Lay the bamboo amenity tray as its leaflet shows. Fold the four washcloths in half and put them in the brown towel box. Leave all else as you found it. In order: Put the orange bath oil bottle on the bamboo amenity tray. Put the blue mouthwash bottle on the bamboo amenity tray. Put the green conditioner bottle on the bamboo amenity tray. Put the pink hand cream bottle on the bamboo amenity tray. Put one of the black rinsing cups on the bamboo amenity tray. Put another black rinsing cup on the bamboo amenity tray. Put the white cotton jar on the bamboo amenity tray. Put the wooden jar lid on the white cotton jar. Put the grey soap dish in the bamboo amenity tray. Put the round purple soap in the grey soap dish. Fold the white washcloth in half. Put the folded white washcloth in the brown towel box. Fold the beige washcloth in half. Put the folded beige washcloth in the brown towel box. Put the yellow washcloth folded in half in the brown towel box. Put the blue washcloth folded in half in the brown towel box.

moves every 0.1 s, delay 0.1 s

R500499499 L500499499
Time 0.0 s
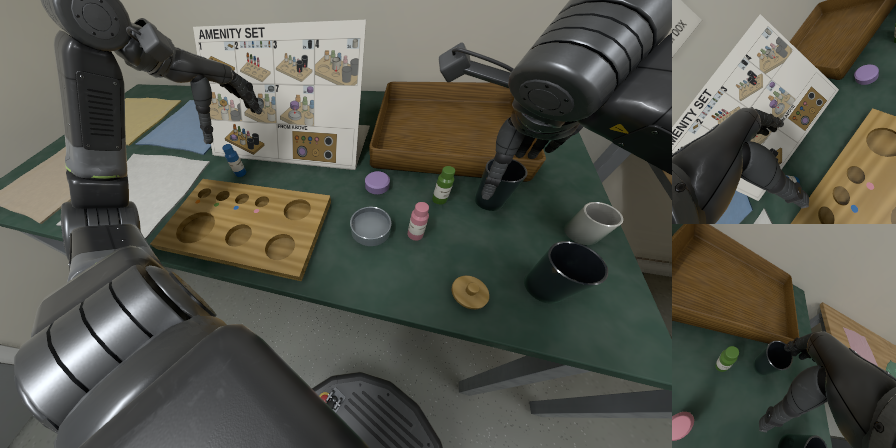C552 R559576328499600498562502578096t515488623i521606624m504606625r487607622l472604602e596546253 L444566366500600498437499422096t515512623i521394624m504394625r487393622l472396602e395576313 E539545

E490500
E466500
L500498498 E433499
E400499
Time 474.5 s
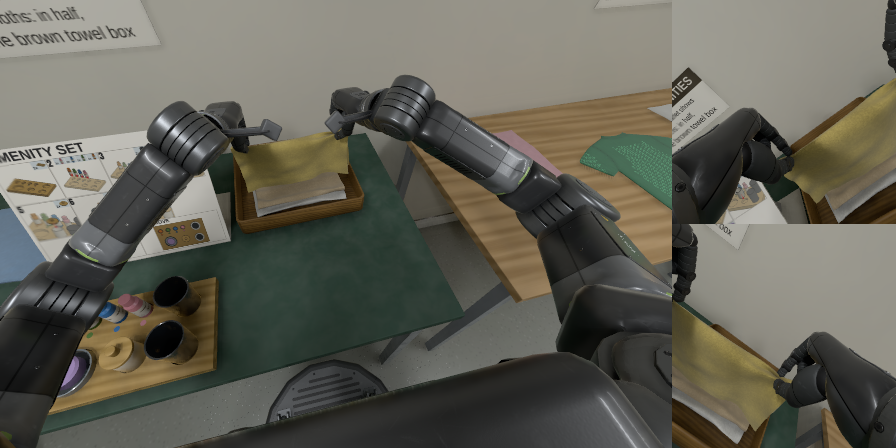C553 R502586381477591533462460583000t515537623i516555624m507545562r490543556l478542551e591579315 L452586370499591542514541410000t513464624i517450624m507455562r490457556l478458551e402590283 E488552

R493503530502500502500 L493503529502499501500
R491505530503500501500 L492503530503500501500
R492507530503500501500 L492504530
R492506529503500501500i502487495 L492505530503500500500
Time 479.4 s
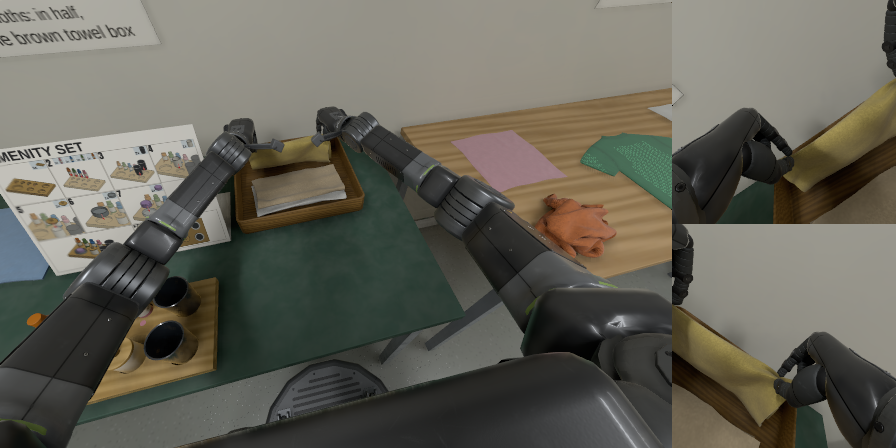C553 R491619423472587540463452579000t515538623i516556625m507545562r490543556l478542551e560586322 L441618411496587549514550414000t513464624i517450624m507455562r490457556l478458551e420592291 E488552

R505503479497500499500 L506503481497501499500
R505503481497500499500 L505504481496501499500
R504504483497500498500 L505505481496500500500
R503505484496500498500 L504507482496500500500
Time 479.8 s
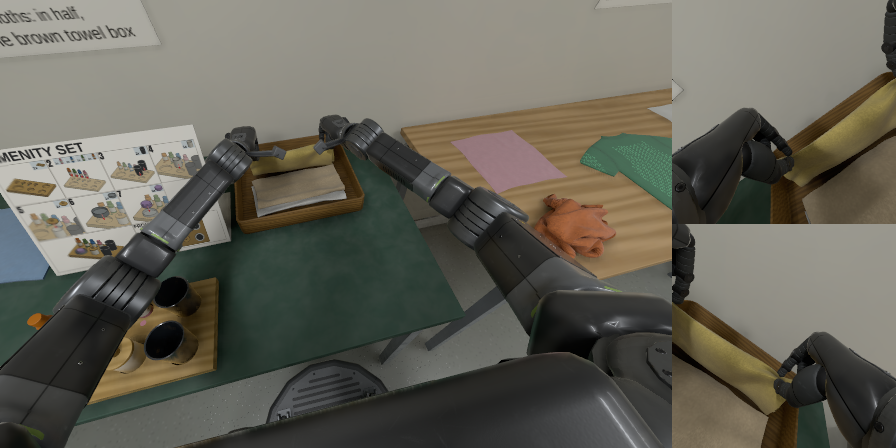C553 R493621415474589537463455581000t515538623i516555625m507545562r490543556l478542551e567589319 L444620404497589546514545412000t513464624i517450624m507455562r490457556l478458551e416595288 E488552

R504507484496500498500 L504508483496500499500
R504508484496500498500 L504509484496500499500
R503509484496500498500 L504509485496500499500
R503509485496500498500 L504509485496500499500
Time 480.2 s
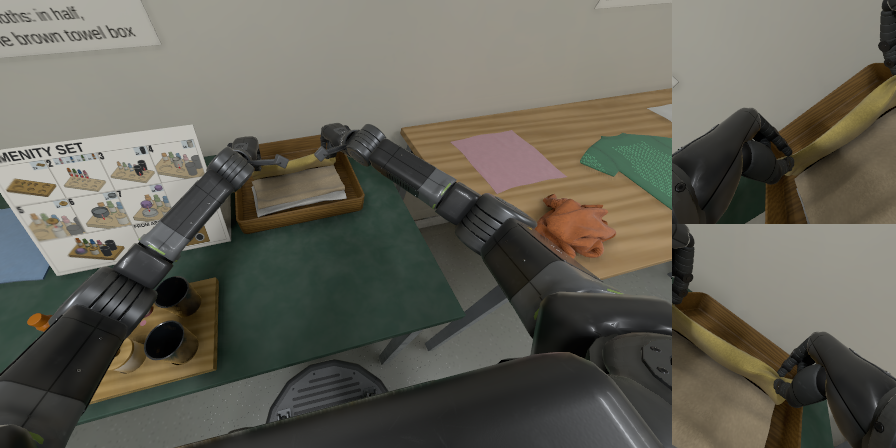C553 R495624409477592532462461584000t515537623i516555625m507545562r490543556l478542551e570592317 L445624397498591541515540410000t513464624i517450624m507455562r490457556l478458551e414598284 E488552

R503509485496499498500 L504509485495500499500
R503511485496499498500 L504510484495500499500
R503512486495500498500 L504510485495500500500i502513495
R503512487495500498500 L503512486495500500500
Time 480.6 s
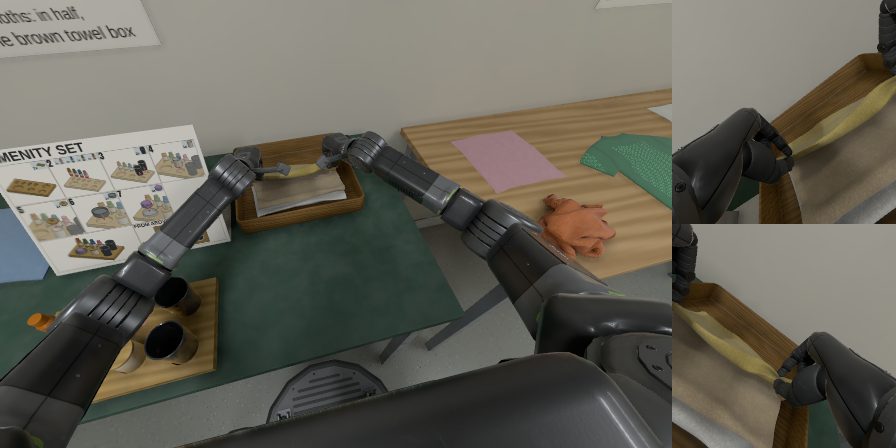C553 R496629403479594527460467586000t515537623i516555625m507545562r490543556l478542551e573593316 L447629391499594535515534407000t513464624i517450624m507455562r490457556l478458551e413601282 E488552

R503511488496500498500 L503512488495500499500t503485495
R503512488496500498500 L503512489495500499500t503484495
R504511489496500498500 L503511489496500499500i502513495
R504510491497500499500 L502510490497500499500t503483495
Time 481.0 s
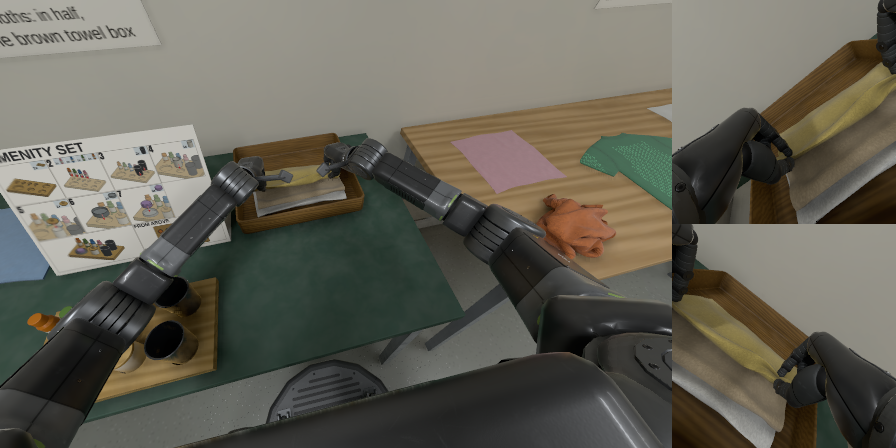C553 R498635398482596521460473588000t515537623i516555625m507545562r490543556l478542551e575595314 L448634386500596528515528405000t513465624i517451625m507455562r490457556l478458551e413602280 E488552

R503508492497500499500 L501509491497500499500
R501507493 L501507493497500500500t503482494i502514494
R500505494498500499500 L501506495498500500500
R501505495 L501505496t503482494
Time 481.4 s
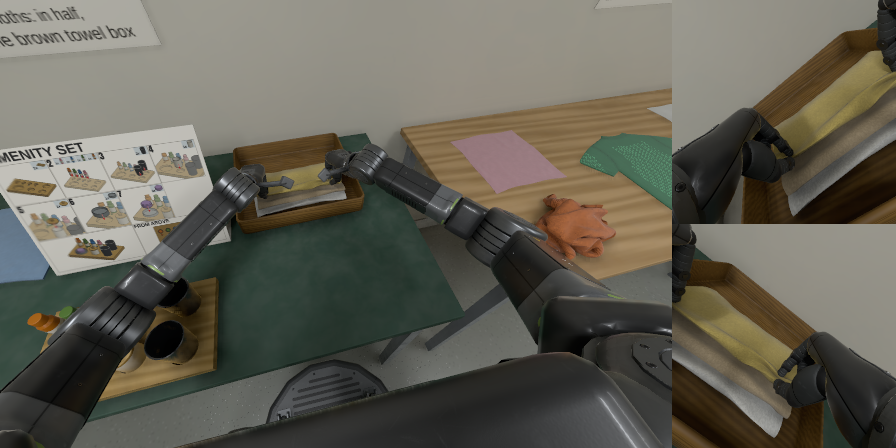C553 R498638395483597517459477588000t515537623i516555625m507545562r490543556l478542551e576596313 L449638383500597524516524404000t514463624i521451625m507455562r490457556l478458551e412604279 E488552

R500502496 L501502497499500500500t503487496i497510495
Re501497502
Lt504491497i497509495
Lt507490497i501511495
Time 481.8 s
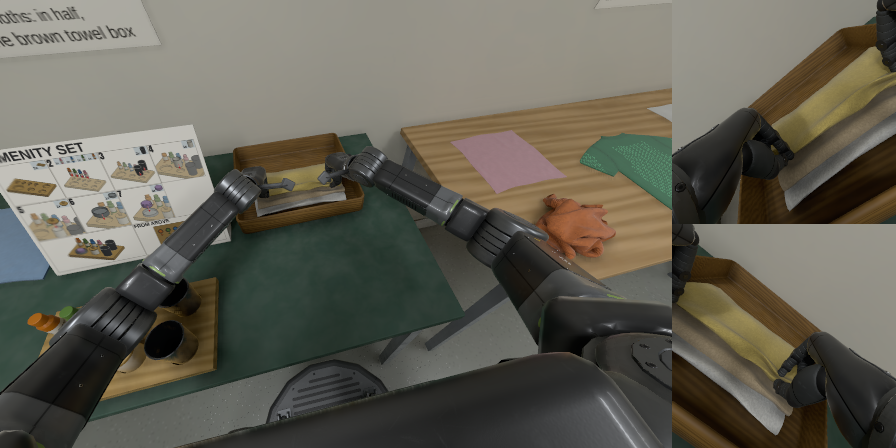C553 R499639394483597517459478589000t515537623i516555625m507545562r490543556l478542551e576596313 L449639382501597523516523404000t508455621i518457623m507455562r490457556l478458551e413604279 E488552

Li502510495
hold
R500499499 Li501510495
R500500500 Lt508490497
hold
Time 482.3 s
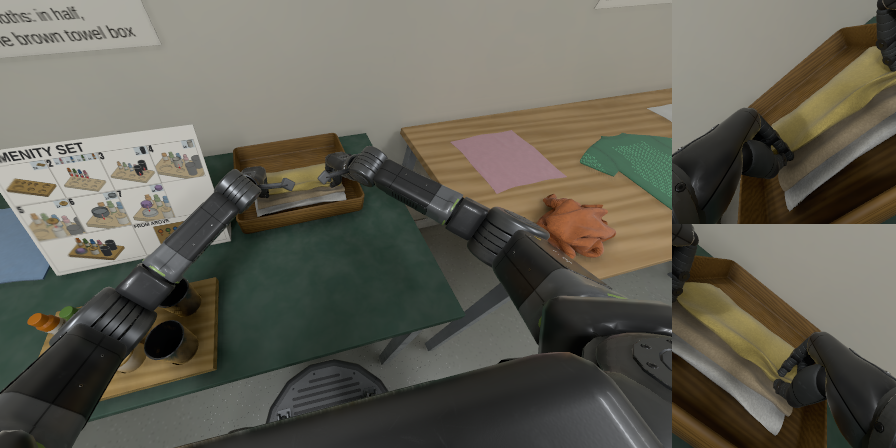C553 R499639394483597517459478589000t515537623i516555625m507545562r490543556l478542551e576596313 L449639382501597523516523404000t508454621i518458622m507455562r490457556l478458551e413604279 E488552

R500498499
hold
hold
hold
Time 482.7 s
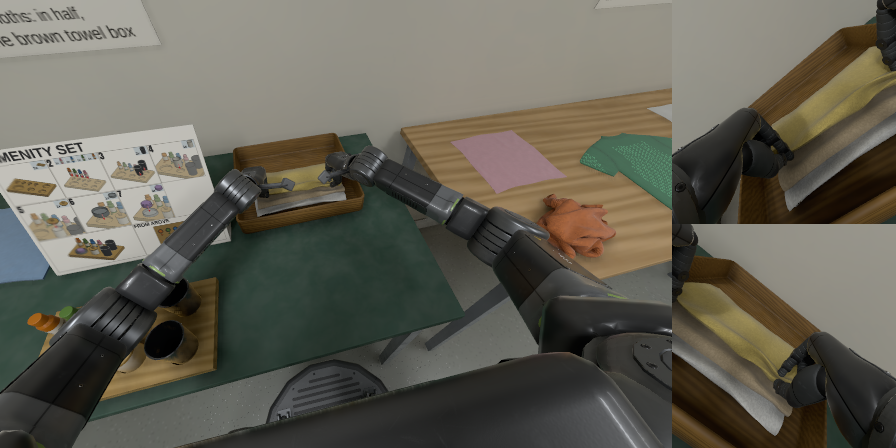C553 R499639394483597516459478589000t515537623i516555625m507545562r490543556l478542551e576596313 L449639382500597523516523404000t508454622i518457623m507455562r490457556l478458551e413604279 E488552

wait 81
R500499499499500499500t502510497i502491497m500500501r500500501l500500501 L500499500499500500500t508494498i501506497m500500501
R501498499498500499500t501497500i500504500m500499505r500499502l501499503 L499499500498500499500t508509502i499489502m500501505r500501502l501501503
R501498499497500499500t500482501i499520501m500498509r500499505l501498507 L500497500497500499500t505527503i497472504m500501506r500502507l501502507
R500497500497500499500t499477501i498525501m500499506r500498505l500498505 L500496500497500499500t505531503i497461503m500502508r500502509l500502505
R499496500497500498500t499479501i498525500l500499503 L500495500497500499500t506527502i498468502m499501507l500501503
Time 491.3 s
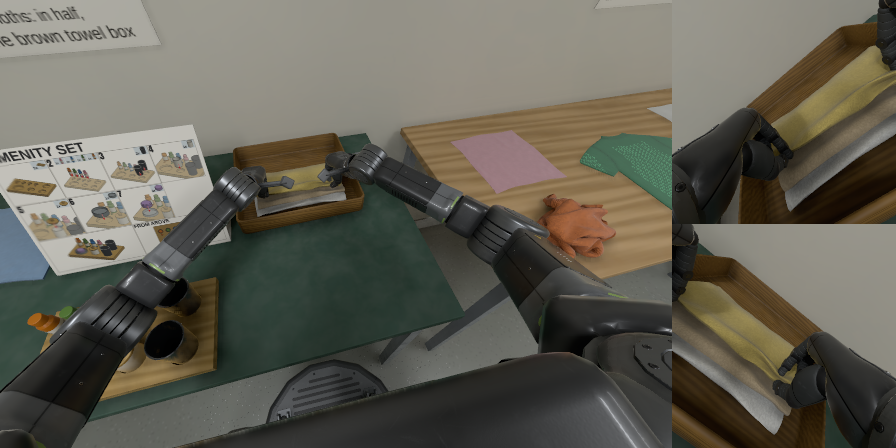C553 R499639394484598514459481589004t516533624i516560625m507544567r490542558l479540554e576595314 L449639382501598521516520403000t509459622i518452623m507456567r490459559l479460554e413604279 E488552

R499495499497500498500t500489500i500511500m499500505r500500502l500500502 L499496500497500499500t503513500i499483499m499501504r500500504l500500502
R500494499497500499500i500502500r500500502 L500495499497500500500i500493499m500499503
R500493499498500499500r500500502 L500494498497500500500i500495499
R500491499498500499500r500500502l500500502 L500491498497500500500l500500501
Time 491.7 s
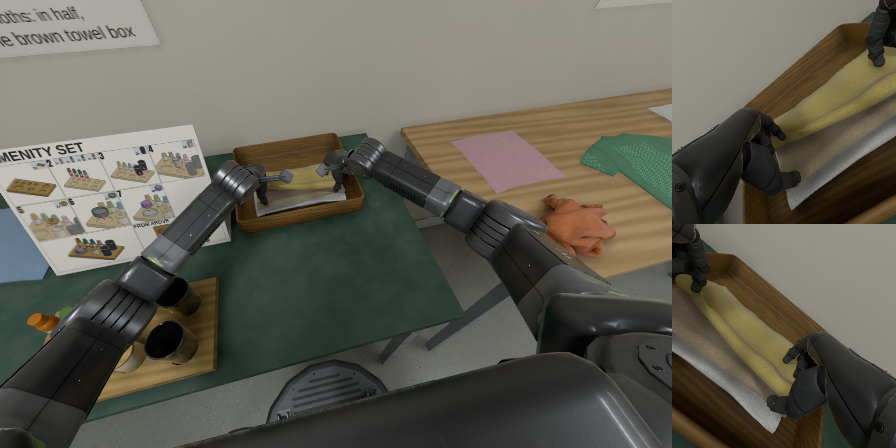C553 R499638394486599510459485590034t515513624i515582625m506543573r490541562l478539558e575593315 L449638382502599516516516403033t515486624i515419625m506457573r490460566l478460558e413602281 E488552

R499489498498500499500r500500502 L500489498i500501500
R500486498498500499500 L501485499498501499500i500503501
R501482498498500499500r500499501l501500500 L501483498497500499500
R501479497497500499500r500499501 L501479497
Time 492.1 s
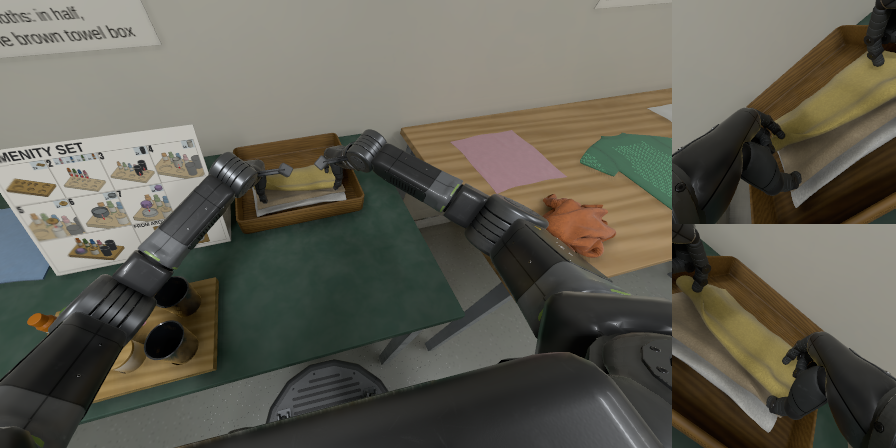C553 R499633394488599507459489590034t515513624i515581626m506543575r490541565l478539560e575590317 L449633382503599513516512402035t515487624i515418625m507456574r490460566l478461559e413599283 E488552

R500478496 L502478495498500500500
R501478495499500499500 L501478495
R502480494 L501480496
R501484494 L501484496
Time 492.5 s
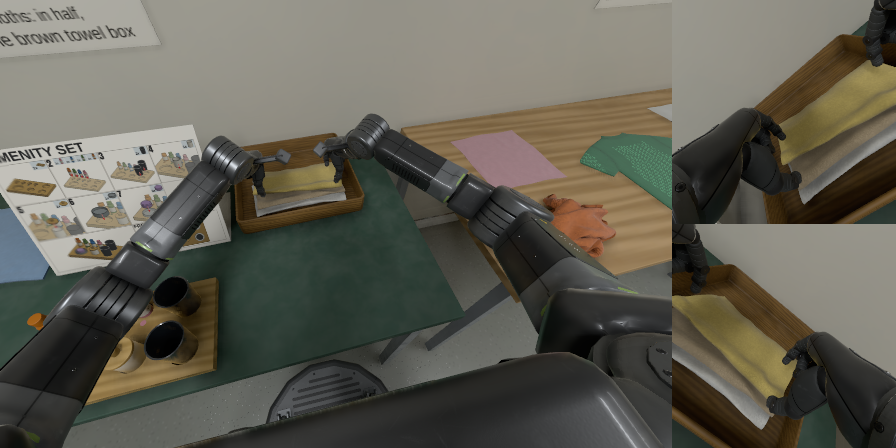C553 R499626393489599504458491591034t515513624i515581626m506543575r490540566l479539559e575587318 L450626380503599510516510402034t515487624i515419625m507456574r490460566l478461559e412597285 E488552

R500488495 L501488495
R500493496
hold
hold
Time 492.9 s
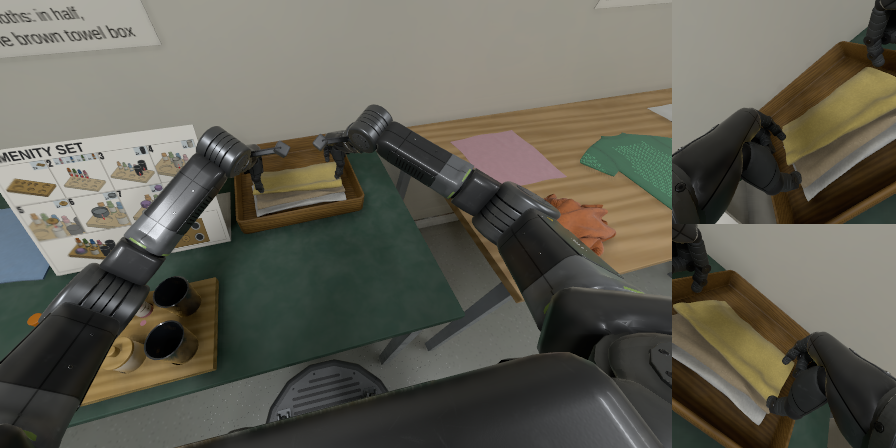C553 R500621391489599504458491591034t515513624i515581626m506543575r490540566l479539559e577586319 L450621379503599510516510402034t515487624i515419625m507456574r490460566l478461559e412596285 E488552

hold
R501493496 L501493496
R502486493 L502486493
R503479489 L502480489
R504477485e510490501 L502477486e493492501
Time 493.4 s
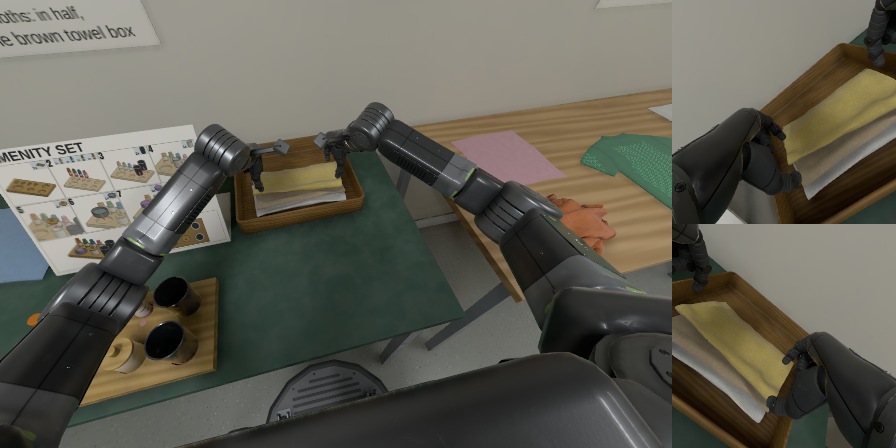C553 R500619390489599504458492591034t515513624i515581626m506543575r490540566l479539559e578585318 L451619378503599510516509402034t515487624i515419625m507456574r490460566l478461559e411596285 E488552

R504475480 L503475481
R505474474499500500500 L503475477499501500500
R503476470498500499500 L503479472498502499500
R502479470497501498500 L500481470497502499500
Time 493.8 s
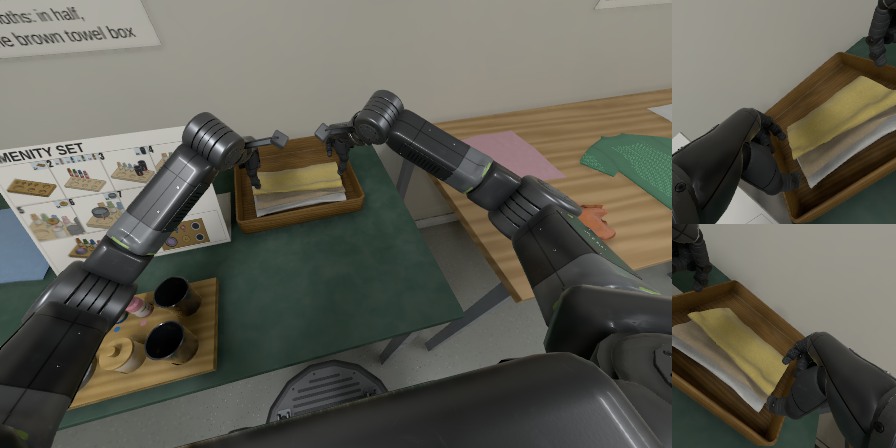C553 R502610382489599504459492591034t515513624i515581626m506543575r490540566l479539559e583582318 L452610371503599510515509402034t515487624i515419625m507456574r490460566l478461559e408594285 E488552

R501482469497502498500 L498484468496503498500
R502485469497502498500 L495486469496504498500
R501489470497502498500 L494488470496504498500
R499492472496502498500 L494490473496504499500
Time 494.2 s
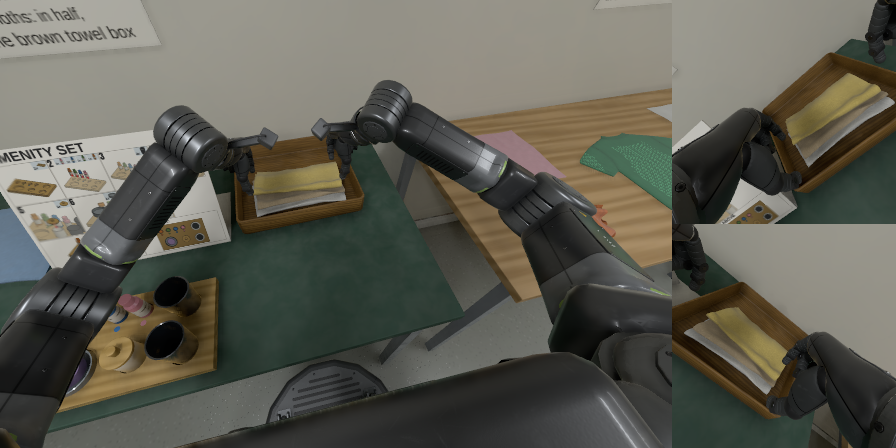C553 R503602370491600501460496592034t515513624i515581626m506543575r490540566l479539559e586580318 L452603359506600506512505401034t515487624i515419625m507456574r490460566l478461559e403593282 E488552

R498494476497501498500 L494494476496504499500
R499495479497501498500 L494496479497503499500
R500497483 L495497483498502499500
R499498486498501499500 L497497487498502499500
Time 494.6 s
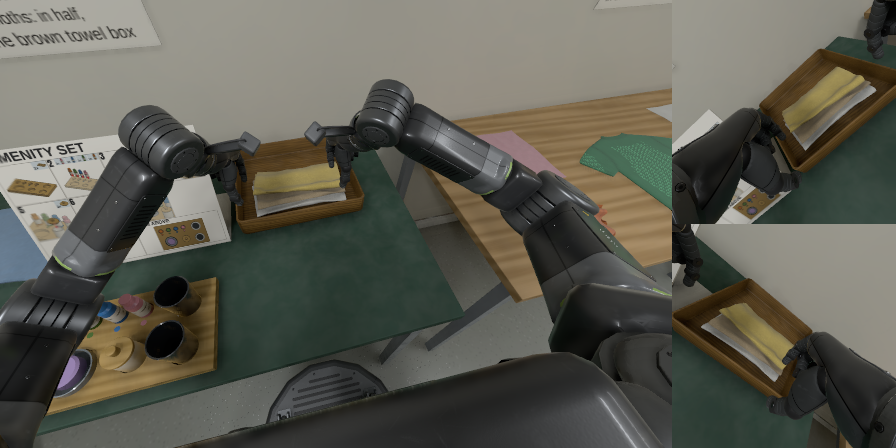C553 R503600360494600497462500593034t515513624i515581626m506543575r490540566l479539559e586579318 L449601349507600501507501400034t515487624i515419625m507456574r490460566l478461559e399594278 E488552

R500499491 L498498492
hold
hold
hold
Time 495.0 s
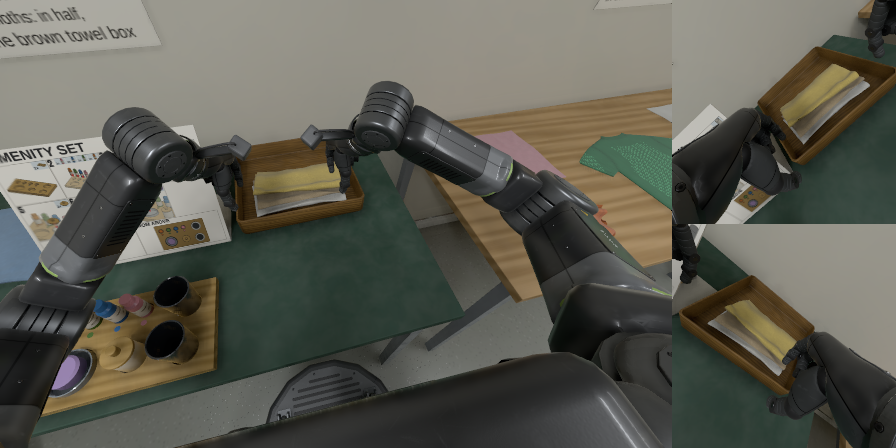C553 R503600357495600495463502593034t515513624i515581626m506543575r490540566l479539559e586580318 L448600346508600499505499400034t515487624i515419625m507456574r490460566l478461559e397594277 E488552

hold
hold
B500503500
B500508500
L499499499 B500513500
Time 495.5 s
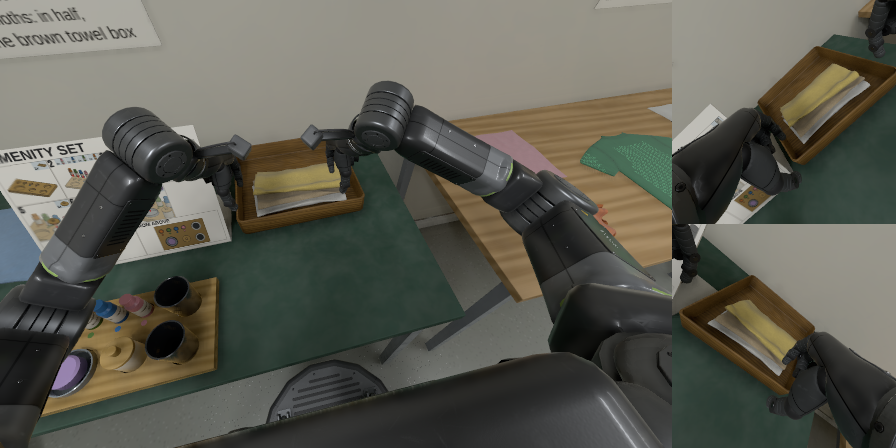C553 R503600357494600495463502593034t515513624i515581626m506543575r490540566l479539559e585579318 L448600346508600499505499400034t515487624i515419625m507456574r490460566l478461559e397594277 E488552

B499519499
B499524499
B499529499
B499534500
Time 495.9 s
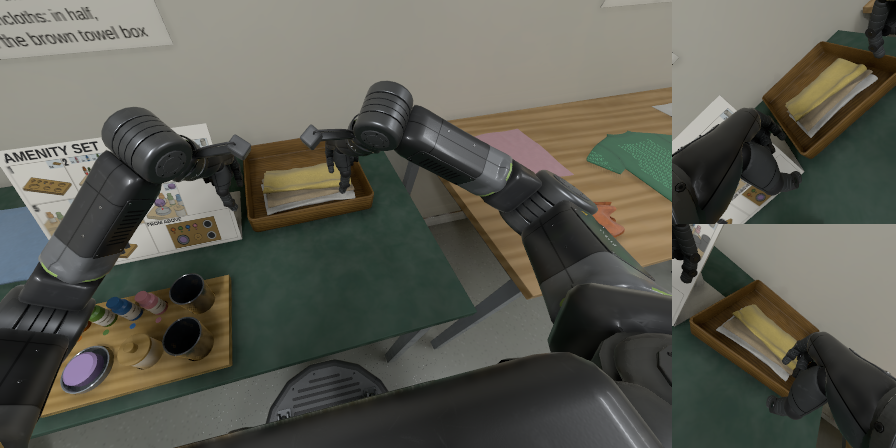C553 R502600357494600495463502593034t515513624i515581626m506543575r490540566l479539559e586579319 L448600346508600499505499400034t515487624i515419625m507456574r490460566l478461559e398594277 E488552

B499539499
B499544499
B499548499
B499552499
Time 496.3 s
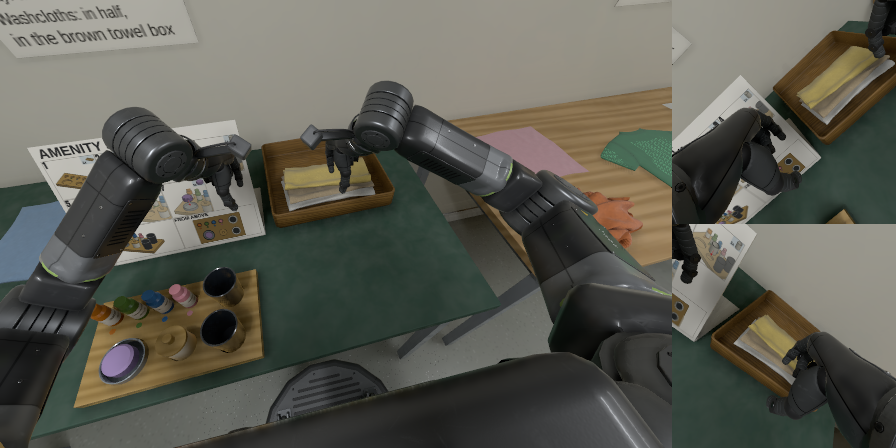C553 R502600357494600495463502593034t515513624i515581626m506543575r490540566l479539559e587579319 L448600346508600499505499400034t515487624i515419625m507456574r490460566l478461559e399594277 E488552

B499554499
B499559499
B499562498
B498563498
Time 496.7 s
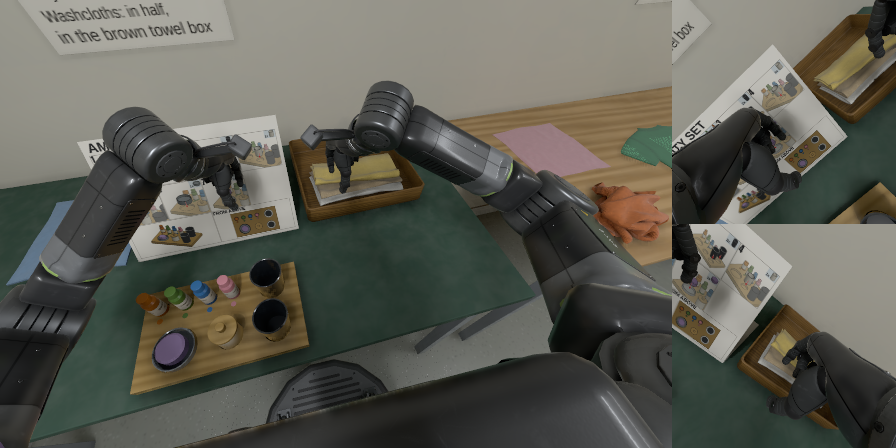C553 R503600357494600495463502593034t515513624i515581626m506543575r490540566l479539559e588579319 L448600346508600499505499400034t515487624i515419625m507456574r490460566l478461559e400594277 E488552

B498566499
B498567499
B499569498
B499569498
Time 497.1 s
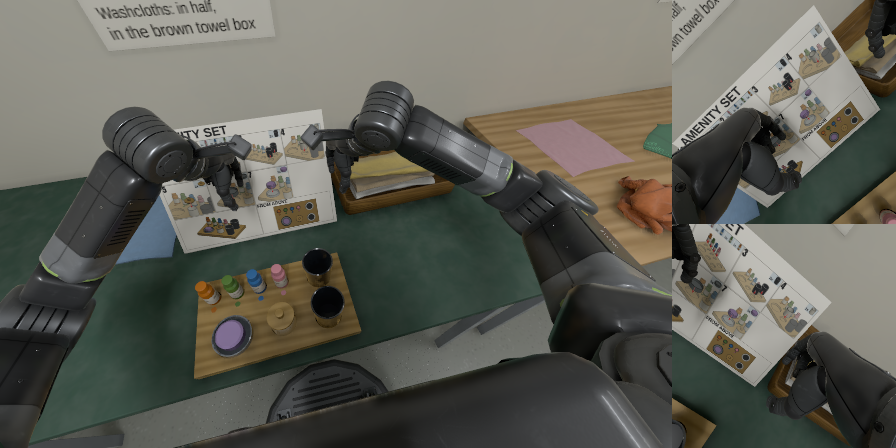C553 R503600357495600495463502593034t515513624i515581626m506543575r490540566l479539559e586580318 L448600346508600499505499400034t515487624i515419625m507456574r490460566l478461559e397594277 E488552

B498571498
B498570499
B498571498
B499569498
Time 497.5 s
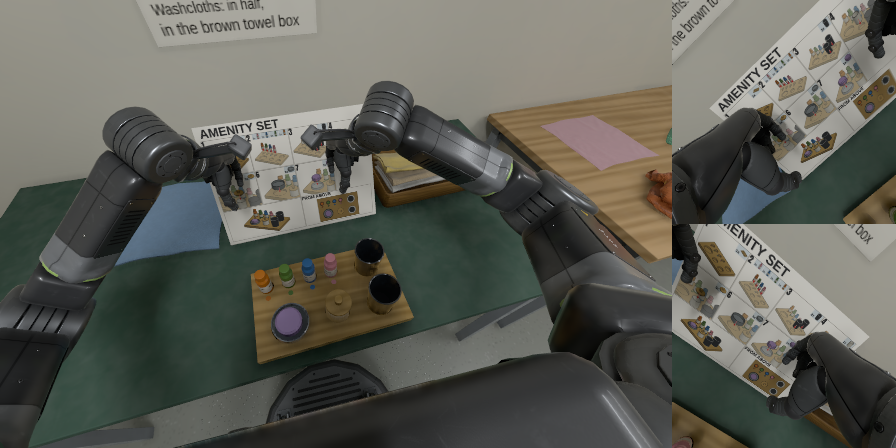C553 R503600357495600495463502593034t515513624i515581626m506543575r490540566l479539559e589580319 L448600346508600499505499400034t515487624i515419625m507456574r490460566l478461559e401594278 E488552

B499567498
B498565499
B498564499
B499562499
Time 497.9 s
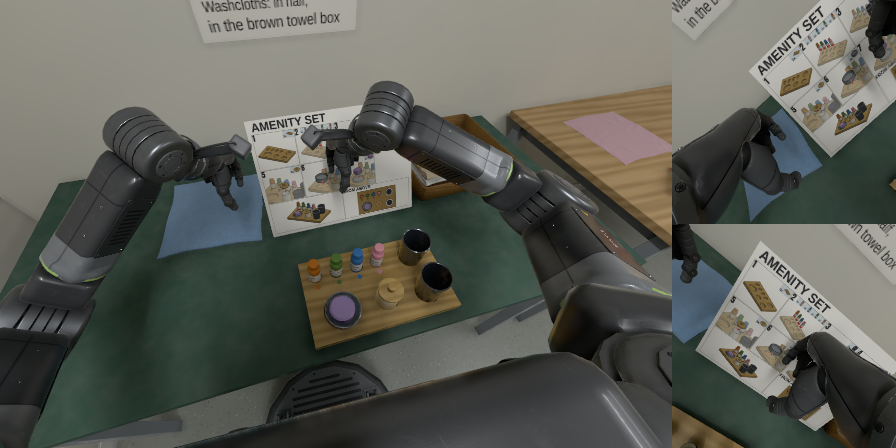C553 R503600357495600495463502593034t515513624i515581626m506543575r490540566l479539559e589579319 L448600346508600499505499400034t515487624i515419625m507456574r490460566l478461559e401594277 E488552

B499558499
B498556499
B498551498
B499547498
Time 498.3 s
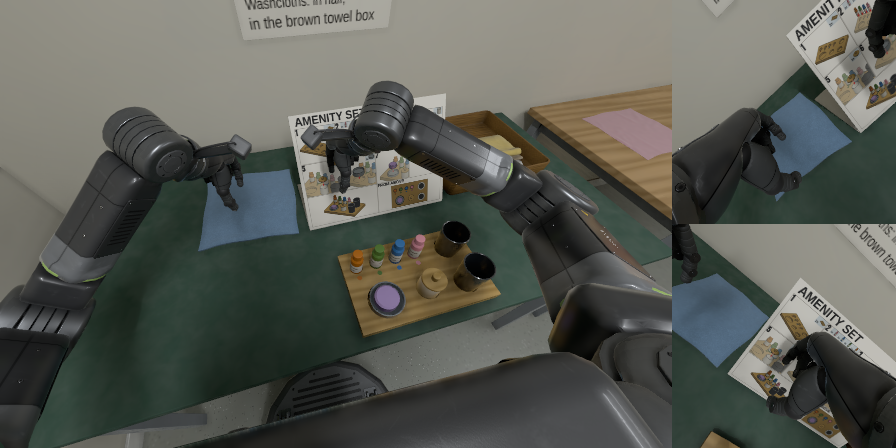C553 R503600357495600495463502593034t515513624i515581626m506543575r490540566l479539559e589579319 L449600346508600499505499400034t515487624i515419625m507456574r490460566l478461559e401594277 E488552

B499542499
B499538500
B499534499
B500529499
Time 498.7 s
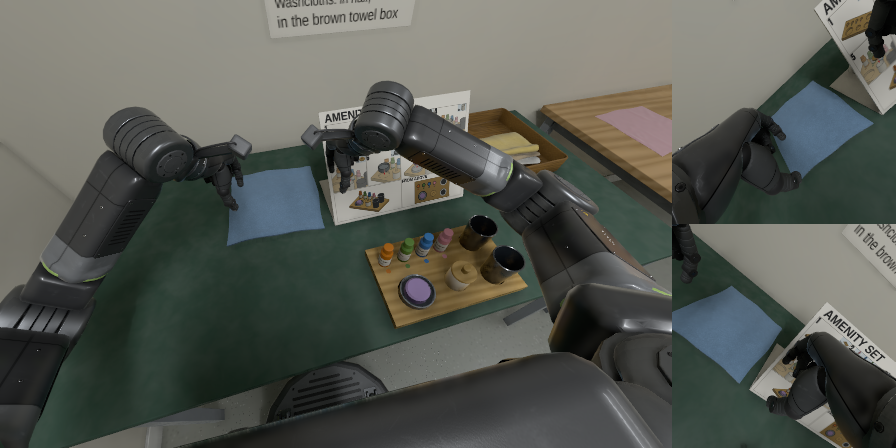C553 R503600357495600495463502593034t515513624i515581626m506543575r490540566l479539559e588580319 L449600346508600499505499400034t515487624i515419625m507456574r490460566l478461559e400594277 E488552

B500523499
B500518500
B499513500
B499507500
